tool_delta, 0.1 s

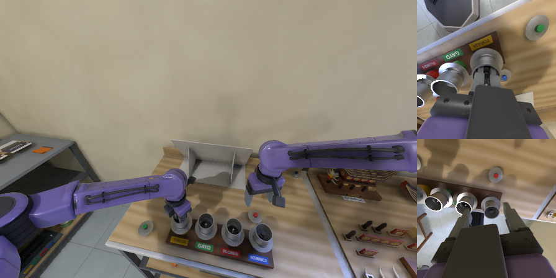R 177 469 291, 0 100 0, 98 0 18, 74. L -110 577 283, 0 100 0, -73 0 68, 14. Base. Camera 714, 0 58 81, 100 0 0

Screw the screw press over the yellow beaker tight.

R500500500500500500500 L500501501500501579492 B500500500
